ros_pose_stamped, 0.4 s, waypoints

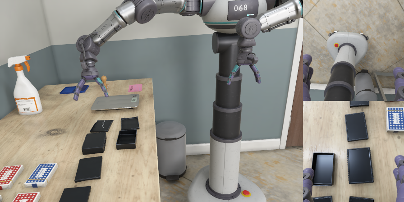R 313 -547 176, 56 4 -83, 7 -100 0, 83, tips 0 -50 96, 8 49 97, -8 49 97. L 273 -41 176, 0 0 -100, 0 -100 0, 83, tips 0 50 96, 8 -49 97, -8 -49 97. Camera 1032 -346 430, -93 -1 -37, 2 100 -7
right_pose: {position: {x: 0.3129, y: -0.5469, z: 0.1761}, orientation: {x: -0.955, y: -0.034, z: -0.295, w: 0.012}}
right_gripper: {position: 0.0832}
right_thumb: {thumb_x: 0.0000, thumb_y: -0.0499, thumb_z: 0.0961}
right_index: {index_x: 0.0076, index_y: 0.0490, index_z: 0.0969}
right_middle: {middle_x: -0.0076, middle_y: 0.0490, middle_z: 0.0969}
left_pose: {position: {x: 0.2726, y: -0.0406, z: 0.1760}, orientation: {x: -1.000, y: 0.000, z: 0.000, w: 0.000}}
left_gripper: {position: 0.0832}
left_thumb: {thumb_x: 0.0000, thumb_y: 0.0500, thumb_z: 0.0960}
left_index: {index_x: 0.0076, index_y: -0.0493, index_z: 0.0967}
left_middle: {middle_x: -0.0076, middle_y: -0.0493, middle_z: 0.0967}

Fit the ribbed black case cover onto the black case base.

right_pose: {position: {x: 0.3129, y: -0.5473, z: 0.1136}, orientation: {x: -0.955, y: -0.034, z: -0.294, w: 0.013}}
left_pose: {position: {x: 0.2731, y: -0.0402, z: 0.1138}, orientation: {x: -1.000, y: 0.000, z: 0.000, w: 0.000}}
